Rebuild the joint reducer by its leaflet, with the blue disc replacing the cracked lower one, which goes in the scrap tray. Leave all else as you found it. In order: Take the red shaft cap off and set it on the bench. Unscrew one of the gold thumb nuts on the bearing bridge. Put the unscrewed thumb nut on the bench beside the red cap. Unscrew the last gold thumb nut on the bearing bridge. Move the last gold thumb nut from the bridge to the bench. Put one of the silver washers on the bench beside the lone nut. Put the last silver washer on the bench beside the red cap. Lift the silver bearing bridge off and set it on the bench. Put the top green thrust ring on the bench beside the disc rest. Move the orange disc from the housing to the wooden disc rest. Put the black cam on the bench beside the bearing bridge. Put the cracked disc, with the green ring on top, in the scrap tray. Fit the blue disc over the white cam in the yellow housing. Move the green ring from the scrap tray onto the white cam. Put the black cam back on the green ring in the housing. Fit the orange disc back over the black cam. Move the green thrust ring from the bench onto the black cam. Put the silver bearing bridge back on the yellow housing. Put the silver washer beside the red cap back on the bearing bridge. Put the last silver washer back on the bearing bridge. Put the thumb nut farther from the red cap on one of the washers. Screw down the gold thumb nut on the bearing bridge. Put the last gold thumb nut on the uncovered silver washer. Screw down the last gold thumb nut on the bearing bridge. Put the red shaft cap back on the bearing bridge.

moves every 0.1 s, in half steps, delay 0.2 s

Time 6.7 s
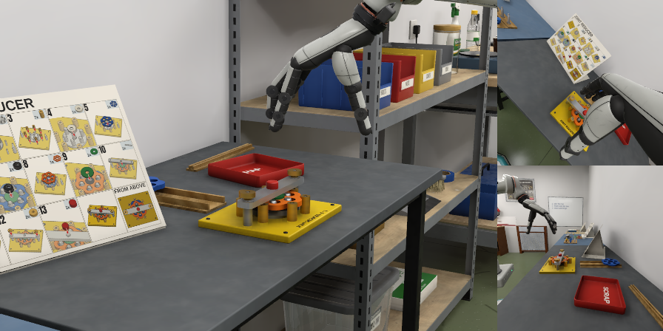C514 R533573619500600501403500524136t521485675i530648677m506649678r482650673l460647646e635526541

hold
B501497500
B502491500
B504481500
B507472500
R500500504 B509463500
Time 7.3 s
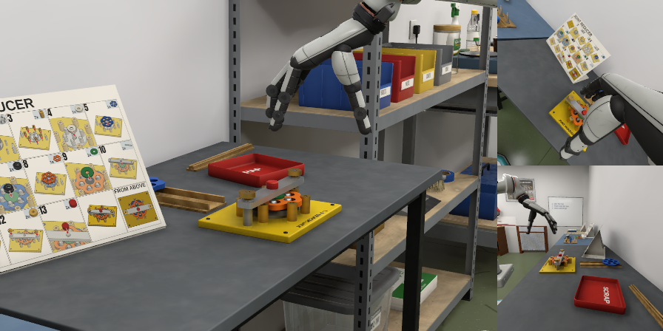C514 R533573622500600501403500524136t521485675i530648677m506649678r482650673l460647646e635526542

B510456500
B512449500
B514443500
B515439500
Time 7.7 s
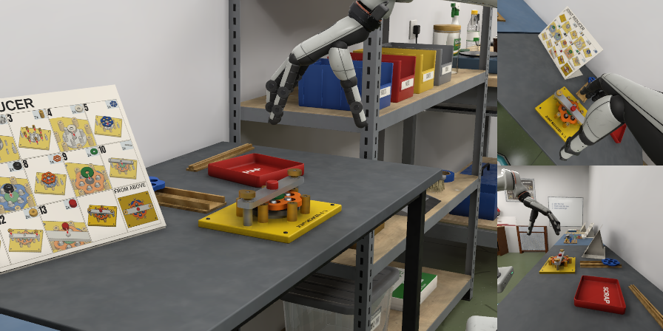C514 R533573639500600501403500524136t521485675i530648677m506649678r482650673l460647646e635526558

B515436500
B515433501
B516433501
B516434500
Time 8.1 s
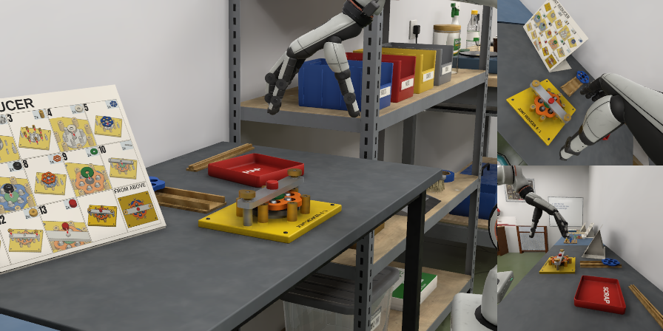C514 R533573667500600501403500524136t521484675i530648677m506649678r482650673l460647646e635526585

B515436500
B513441500
B512446500
B512451500
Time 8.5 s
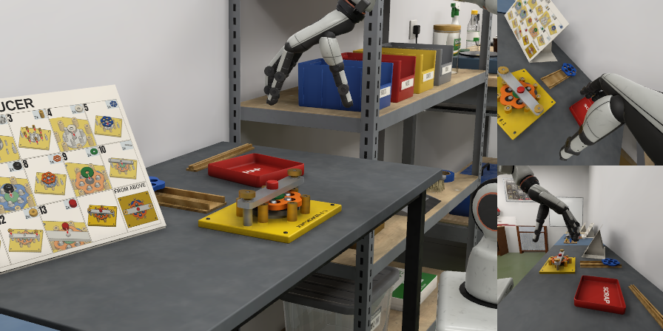C514 R533573697500600501403500523136t521484675i530648677m506649678r482650673l460647646e635526615

B510459500
B508467500
B506476500
B504484500
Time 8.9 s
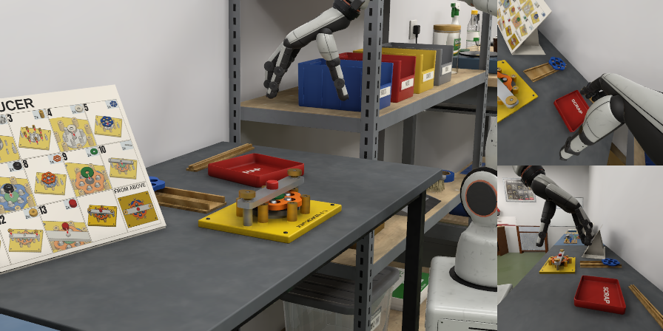C514 R534573717500600501403500524136t521485675i530648677m506649678r482650673l460647646e635526637

B501493500
hold
hold
hold
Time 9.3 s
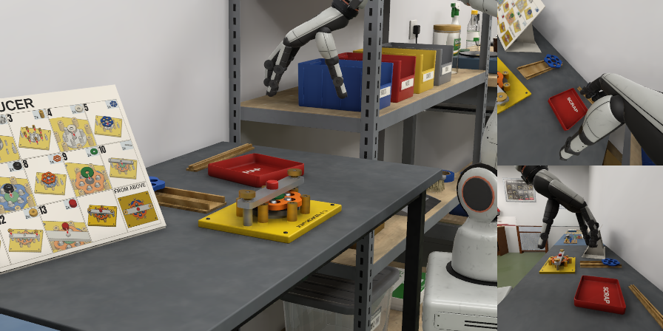C514 R534573723500600501403500524136t521484675i530648677m506649678r482650673l460647646e635526644

hold
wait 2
R500500500e502492498
Re502484498
Re502478498
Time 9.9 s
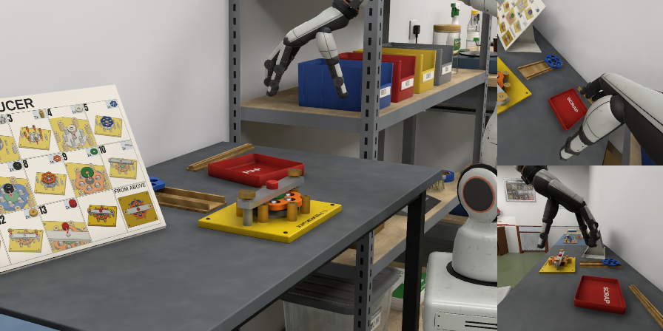C514 R534573723500600501403500524136t521484675i530648677m506649678r482650673l460647646e636526644

R502502500e504476498
Re504470496
Re504466496
Re502462498
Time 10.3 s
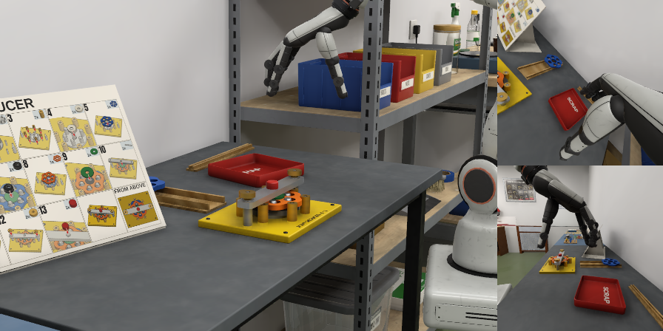C514 R534573723500600501403500523136t521484675i530648677m506649678r482650673l460647646e636522644

Re502460498
Re502460498
Re502460498
Re500460500
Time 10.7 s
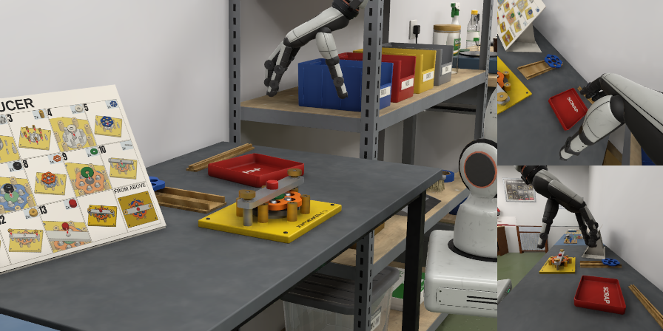C514 R534573723500600501403500523136t521484675i530648677m506649678r482650673l460647646e636514643

Re500458500
Re500458500
Re500460500
Re498464502
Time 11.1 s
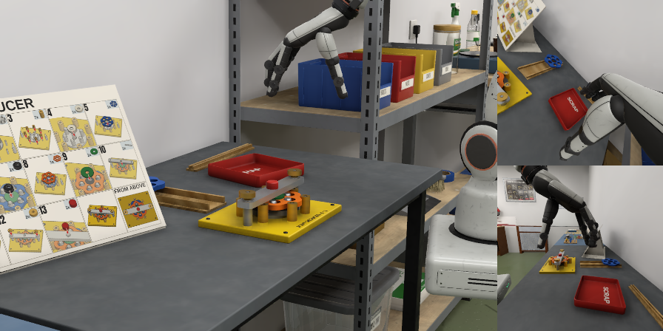C514 R534573723500600501403500524136t521484675i530648677m506649678r482650673l460647646e636505643

Re498470502
R500498500e500476500
Re500482500
hold
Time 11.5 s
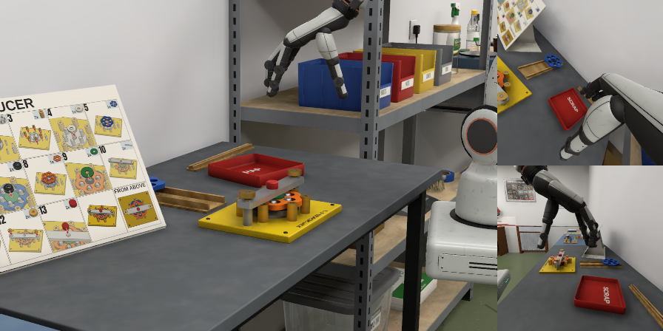C514 R534573723500600501403500523136t521484675i530648677m506649678r482650673l460647646e636497644

Re500492500
hold
hold
hold
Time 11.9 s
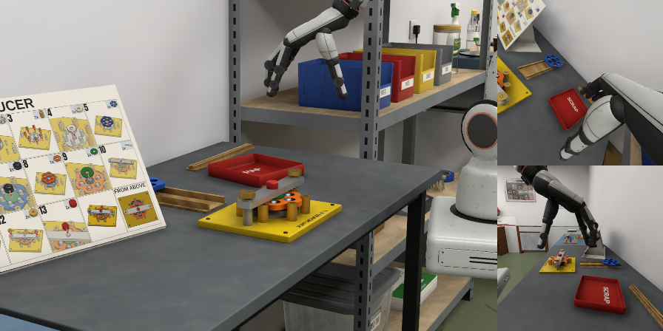C514 R534573723500600501403500523136t521484675i530648677m506649678r482650673l460647646e636494644

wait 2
Ri499500500m500491500r500498500
Ri496500500m500463493r500472500l501489505
Ri493500500m501429466r501427480l505450508
Ri493500499m503430436r503416438l510416479
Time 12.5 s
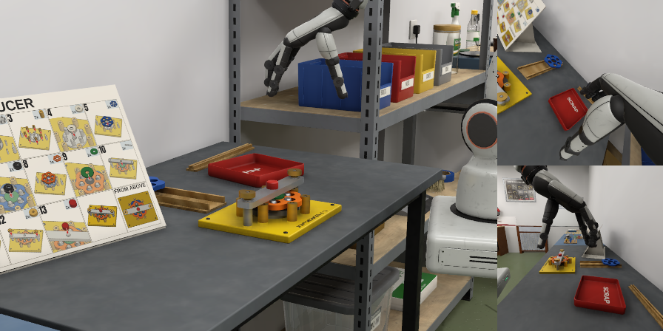C514 R534573723500600501403500524136t521485675i530648677m506646678r482649673l460647646e636494644

Rm503460446r503448428l509428439
Rr502485455l508470440
R500498500m500497490l500499467
Rm500499493r501500497l500501489
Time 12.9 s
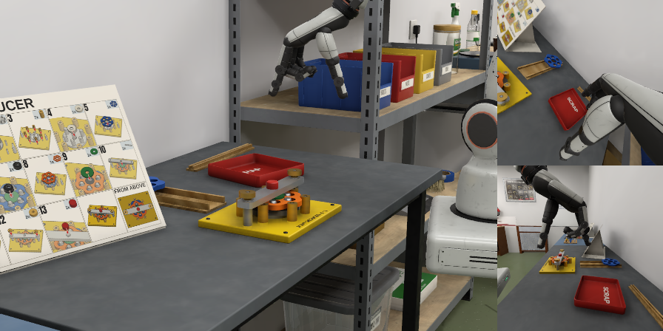C514 R534573723500600501403500524098t521484675i522644678m508564617r485557613l471558621e636494644

Rm500500495r500500497l500500494
Rr500500497l500500497
Rr500500497l500500498
hold
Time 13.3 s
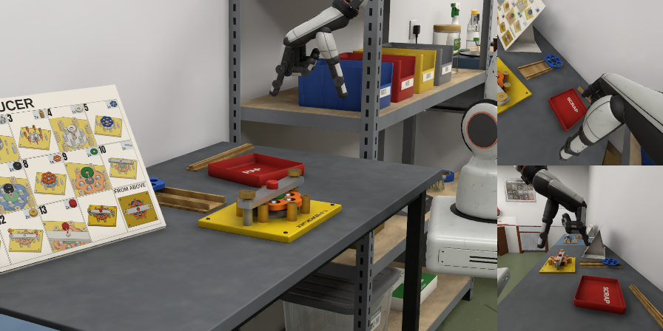C514 R534573723500600501403500524097t521484675i521643678m508561606r486556598l470556586e636494644

Rr500501498
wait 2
R493506480500504500500t500505501i500496500
R481512459500510500500t500511501i500491500
R471520436500516500500t500514501i500492499
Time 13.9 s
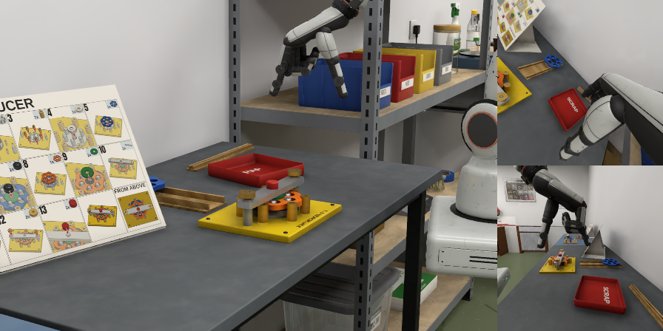C514 R533573723500600501403500524096t521485675i521643678m508562606r486557594l470556584e636494644

R464524422500520500500t500513500i500494498
R464526416500520500500t500512500i500493499
R466524418500520502500t500512500i500488500
R470522418500520502500t500512500i500486500
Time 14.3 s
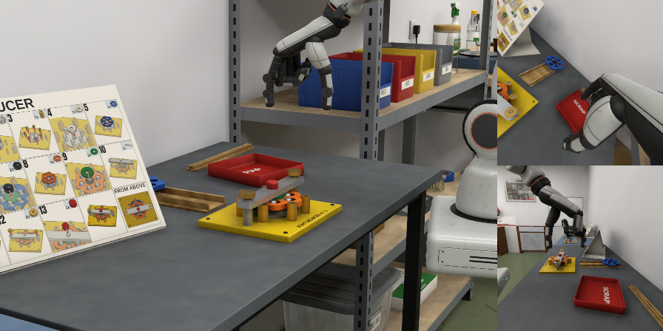C514 R527578708501600500407501536073t522502677i521631678m508562606r486557594l470556584e642495643

R472524418500520500500t500511500i500487498
R474524418498520500500t500509498i500487489
R476526414498520502500t500509493i502487481
R479528409498522502500t500510485i502489483
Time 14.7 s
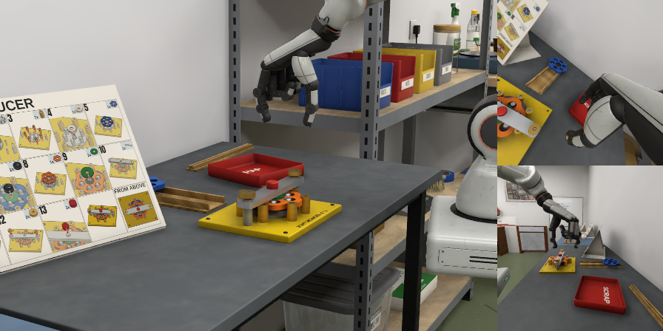C514 R520583690501600501413500550049t522517677i521612676m508562606r486557594l470556584e647496648

R481530403498524500500t500507487i502490491
R485528405498522500500t500503491i500497498
R487528405498522500500t501507492i500497500
R491528410498520500500t502511494i500497500
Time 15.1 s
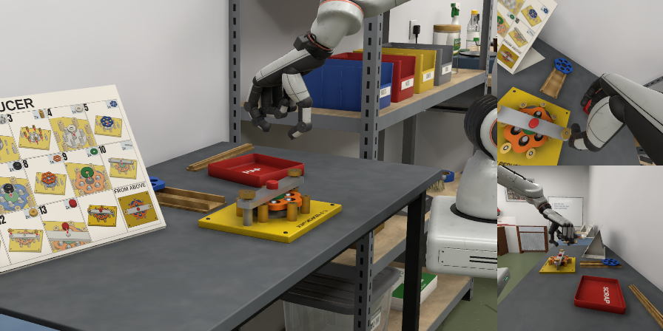C514 R515589669500600501423499564029t522529662i524597657m508562606r486557594l470556584e643494656

R492528424498518498500t500504500i501494498m500500499r500500498l500500499
R496526448496514498500t500496500i500498499m500501500r500500499l500500501
R498532474t500498498l500500501
R502532494m500500501r500500501
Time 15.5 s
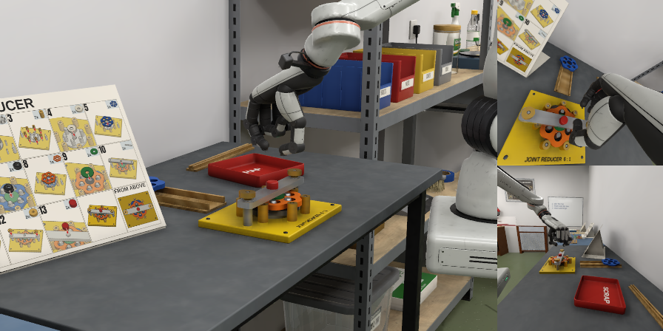C514 R513595651499600502433498575020t523536657i524593656m509561605r486557593l470556584e632493658

R502518500t501505499
R502504502t501508498i501495498m500500499r500500499l501500499
Rt502515496i502487495m500500496r500500496l501500496
Rt500499500i500500501m500500501r500500501l501500500
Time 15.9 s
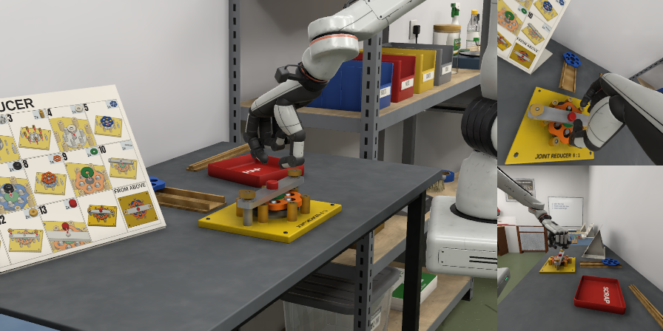C514 R513600649500600500435500576019t524537654i524594656m509562605r486557594l469556585e627493656

Rt500496502i499505503m500500502r500500502
Rl500500502
hold
R502498504
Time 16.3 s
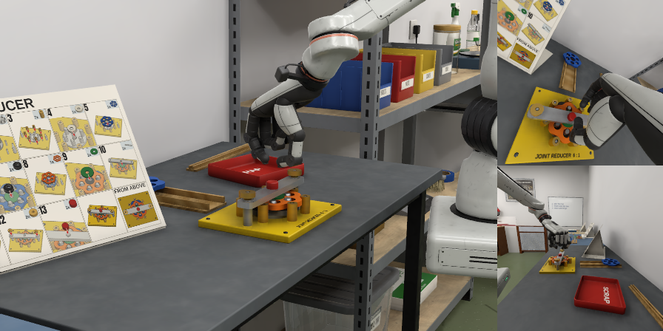C514 R513600649500600500434500576015t524540654i525592656m509562605r486557594l470556584e628493656

hold
hold
hold
hold
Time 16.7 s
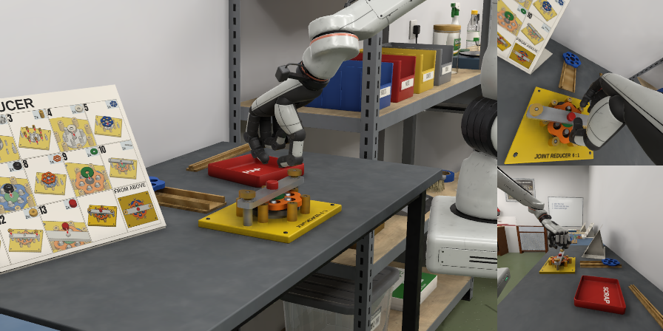C514 R513600649500600500434500576016t524540655i524593657m509562605r486557594l470556585e628493656

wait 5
R500514502
R498530502
R498540502
R500540502
R502534504
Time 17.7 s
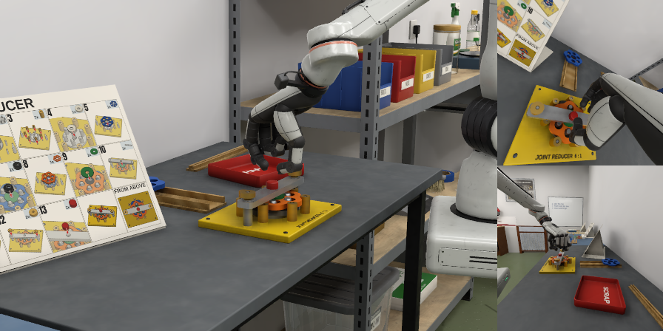C514 R512605649500600500434500575016t524540655i524593657m509562605r486557594l470556585e626493656

R502520502
R500510502
hold
hold
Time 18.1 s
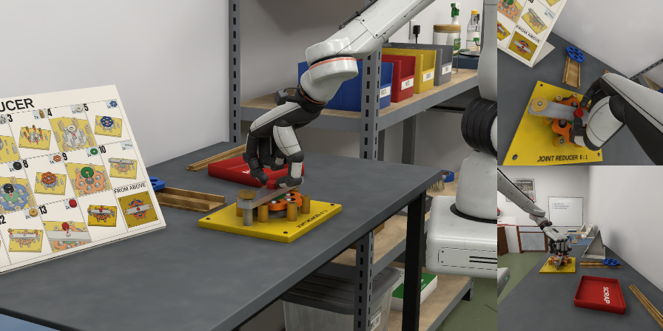C514 R512611650500600500434500575016t524540655i524593657m509562605r486557594l470556585e622493655

hold
R502498500t500506500i500495500
hold
Rt500505500i501494500
Rt500497500i501494500
Rt500497500i501494500
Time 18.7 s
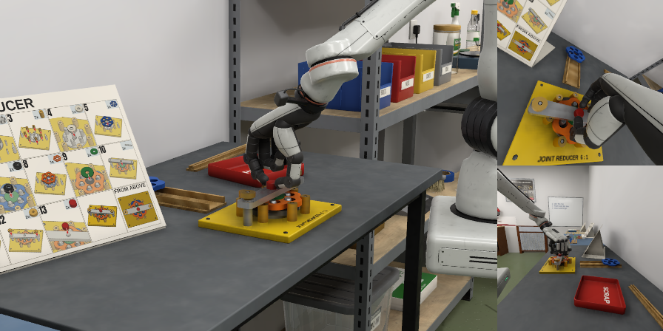C514 R512611649500600500434500575011t524544655i525590657m509561605r486557594l470556585e622493654

Rt500499499i500499499
Rt501510496i501491494m500500498r500501498l500500498
Rt502520492i503482489m500500495r500500496l501500496
Rt503525489i505476486r500500496
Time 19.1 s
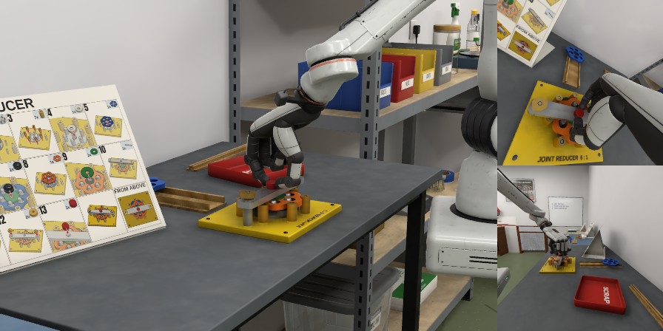C514 R512611650500600500434500576010t524542655i525585657m509561605r486557594l470556585e622493654

Rm500500495r500500496l501501496
Rt503524489i505476486m500500496r500500496l501501496
Rm500500496r500500496
Rm500500496r500501496l500501497
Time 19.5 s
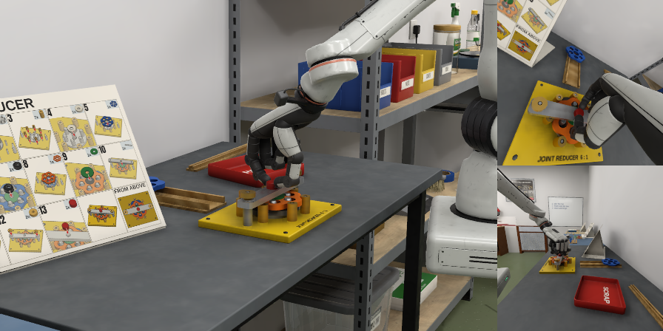C514 R512611650500600500434500576006t524546654i525584656m509562599r486557589l470556580e622493654

Rm500500496r499501496l500501497
Rt503524488m500500496r499501496l500501497
R500496502m500501496r499501497l500501497
R500490502
